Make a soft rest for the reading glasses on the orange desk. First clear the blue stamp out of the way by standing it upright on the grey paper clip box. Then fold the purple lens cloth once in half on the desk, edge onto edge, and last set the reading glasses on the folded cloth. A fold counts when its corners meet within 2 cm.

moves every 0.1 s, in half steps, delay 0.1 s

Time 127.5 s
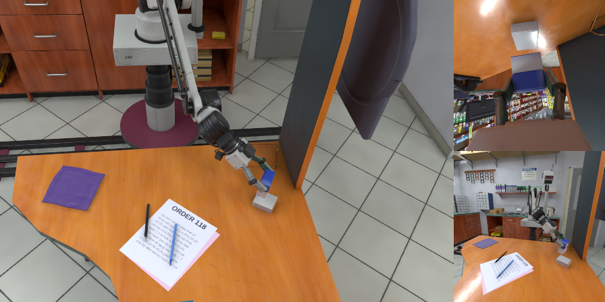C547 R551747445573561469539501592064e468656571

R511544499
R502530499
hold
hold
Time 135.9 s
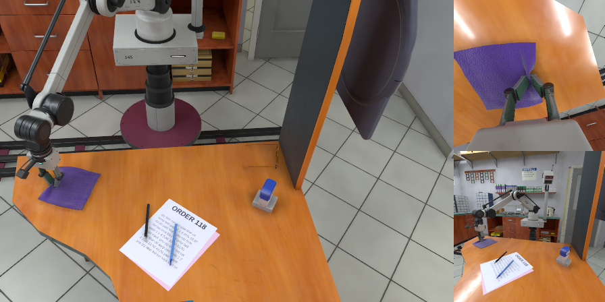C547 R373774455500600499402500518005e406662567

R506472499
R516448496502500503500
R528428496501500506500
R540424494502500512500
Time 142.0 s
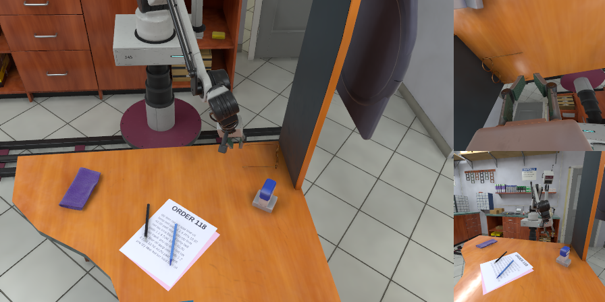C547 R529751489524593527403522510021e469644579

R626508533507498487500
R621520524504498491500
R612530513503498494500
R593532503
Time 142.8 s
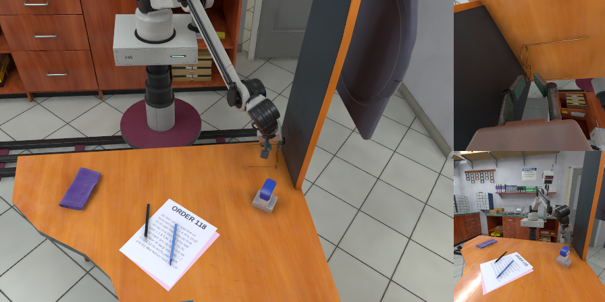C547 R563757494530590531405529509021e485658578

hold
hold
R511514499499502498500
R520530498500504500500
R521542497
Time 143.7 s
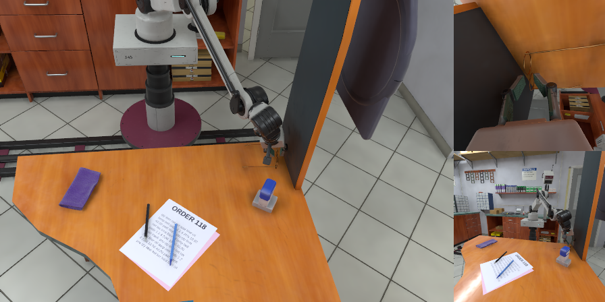C547 R566767494531590531405529511021e487665576

hold
hold
hold
R500500500500500500479
hold
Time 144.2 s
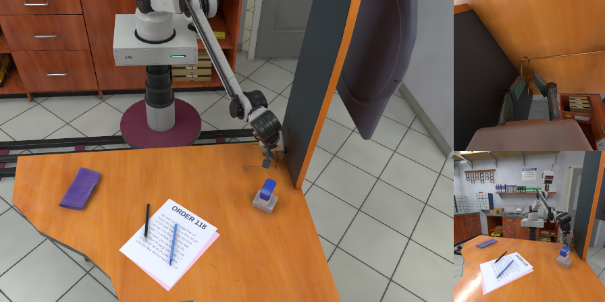C547 R566769494531590531405529511021e487666575

hold
hold
hold
hold
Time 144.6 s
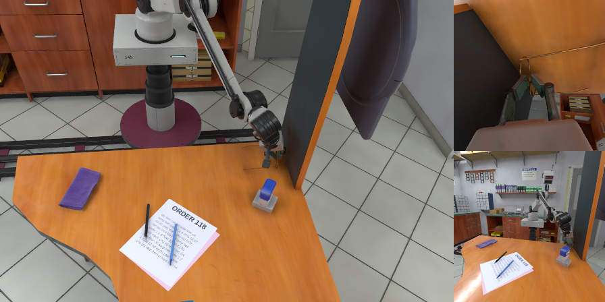C547 R566769494531590531405529511007e487666575

R500498500
R497480499
R491460500
R479436503
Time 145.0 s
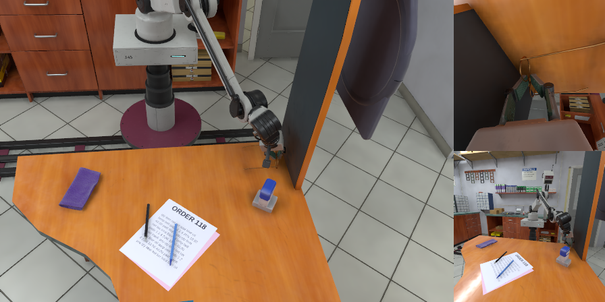C547 R566767494531590531405529511006e487664576

R468428504
R463434504
R468452504
R479474503
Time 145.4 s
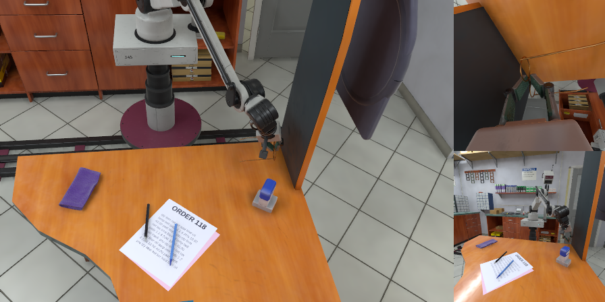C547 R561756494531590530405529511006e483654579

hold
hold
hold
R472494495
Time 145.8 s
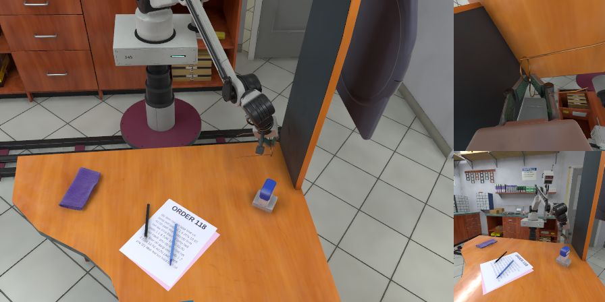C547 R559753495531590531405529511006e482653579

R444490490
R407486481500506500500
R387486474500512500500
R375490464501520502500
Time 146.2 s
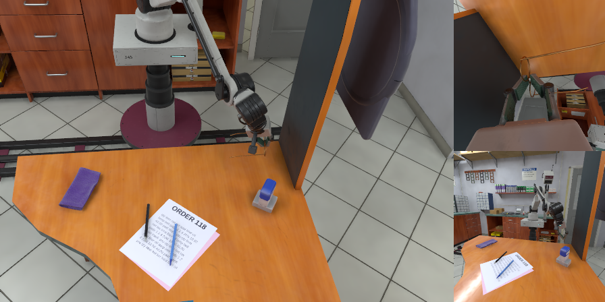C547 R548752492532590530405529513006e475648579

R372494459501526502500
R373498454501532502500
R373500454501536502500
R372500452501536502500
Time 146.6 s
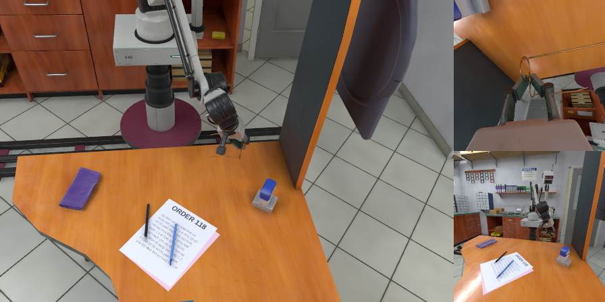C547 R526751485536590525409529529006e464643578

R374500451499536503500
R374502451498536501500
R372502452498536501500
R372500452499538503500
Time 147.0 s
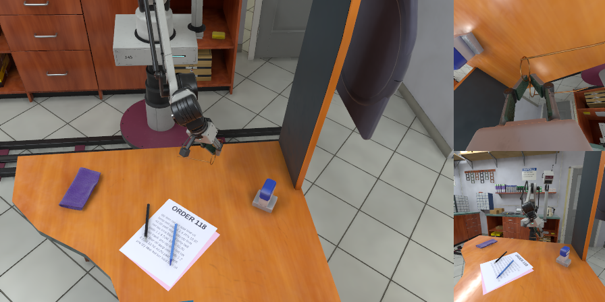C547 R503751477540590516417529548006e453640577

R372502452501538502500
R374502451501536502500
R372502450498536501500
R372502450499536503500
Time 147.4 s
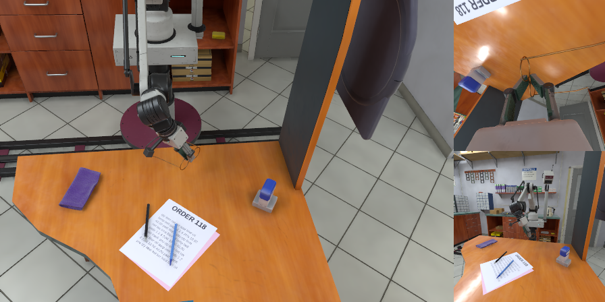C547 R481751468542590507430528566006e442640576

R372500452499538503500
R374502451499538503500
R372502452498536501500
R372500452498536501500
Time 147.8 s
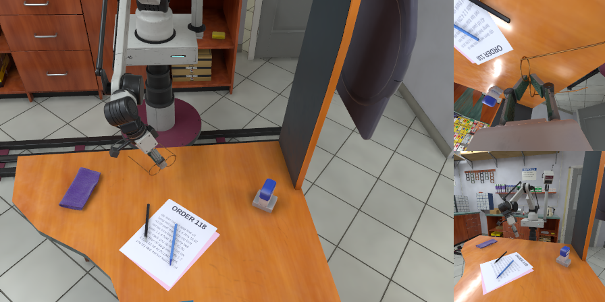C547 R458751460542591497446527580006e432641574

R372500450500536500500
R372502452501538502500
R372502450499538503500
R372502452499538503500
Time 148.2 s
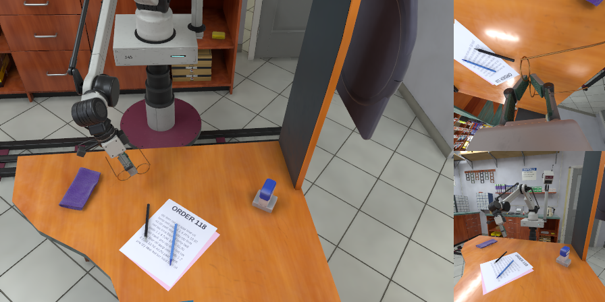C547 R436752451540591488465527590006e423645573

R372502452499536503500
R372502450498536501500
R372502452498536501500
R375512453498536501500
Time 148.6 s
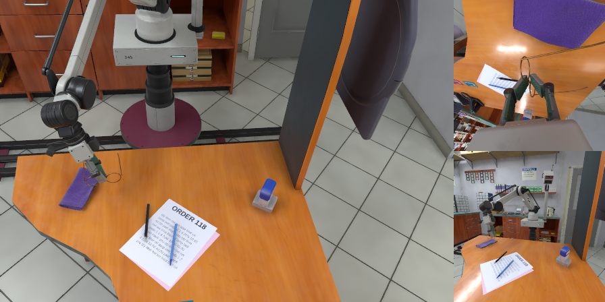C547 R416752444536591481483527595006e416649571

R387524458499534503500
R419540470499524503500
R455546484499514503500
R485536494
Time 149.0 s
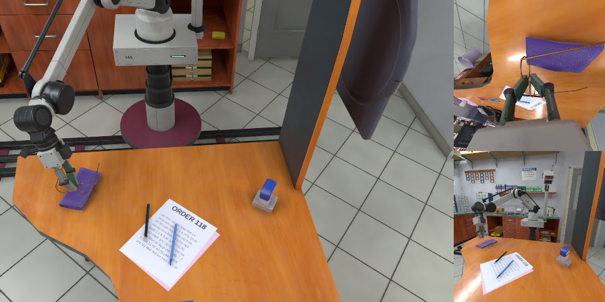C547 R395756436531591474502527596006e407659568

R496520497
hold
hold
hold
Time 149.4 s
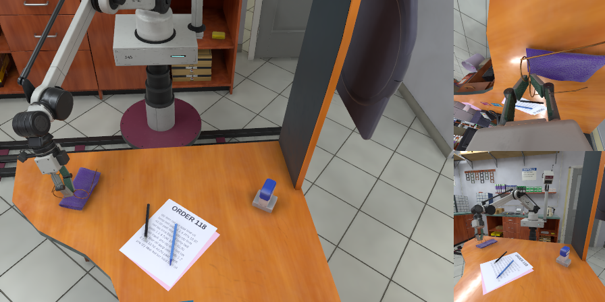C547 R394760436530592473504527596006e407660567

R498514501500502500500
R497530502500504500500
R497538502
R498534501
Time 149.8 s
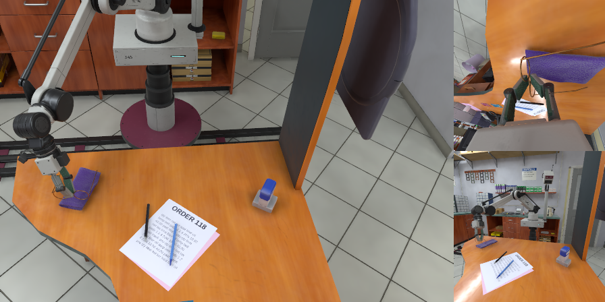C547 R394762436530591473505527596006e407661567

hold
R500508500
hold
hold
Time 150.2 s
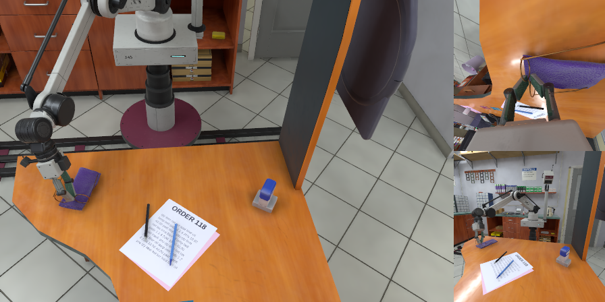C547 R393766436530592473505527596006e407663566

R500502500500500500534
hold
hold
hold
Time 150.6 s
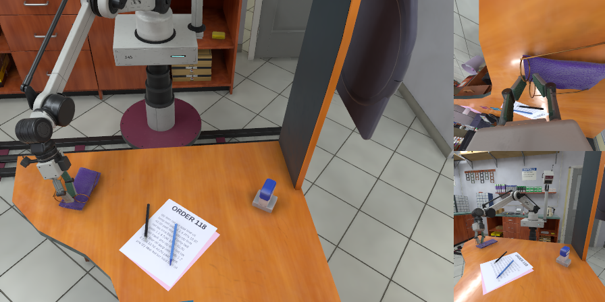C547 R393767436530592473505527596030e407663566

hold
hold
R500484500
R500458500
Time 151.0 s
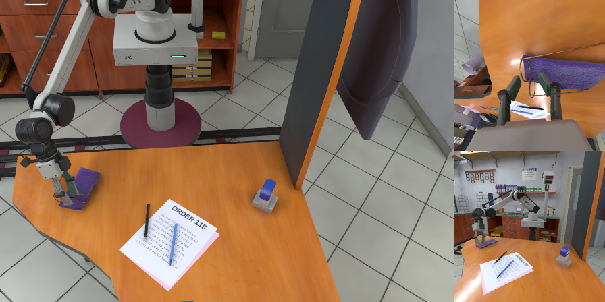C547 R393766436530592473505527596040e407663566

R501426502
R501398502
R500394500
R500408500
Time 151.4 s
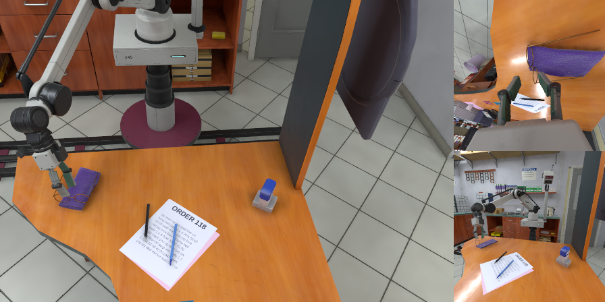C547 R393753436530592473505527596040e407657568

R500438500
R500468500
hold
hold
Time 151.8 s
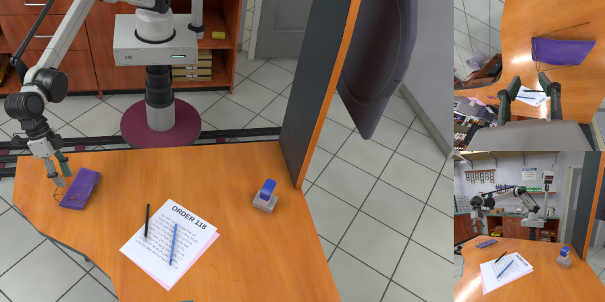C547 R393743436530592473505527596040e408652571

hold
hold
hold
hold
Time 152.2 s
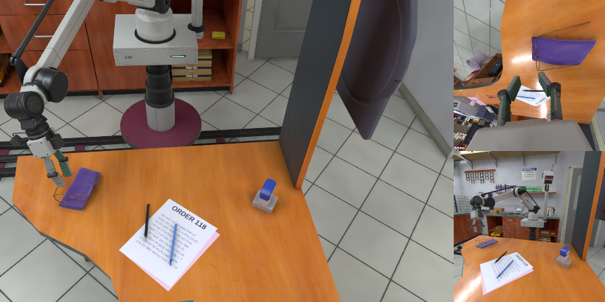C547 R393743436530592473505527596040e408652571

hold
hold
hold
hold
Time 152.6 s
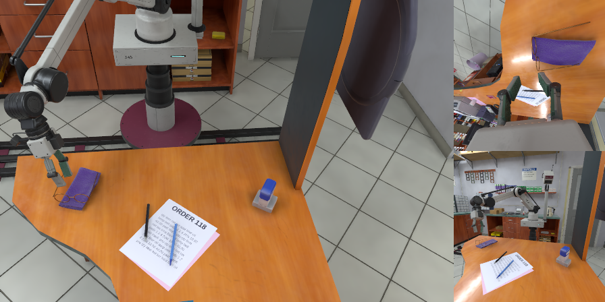C547 R393743436530592473505527596040e408652571

done
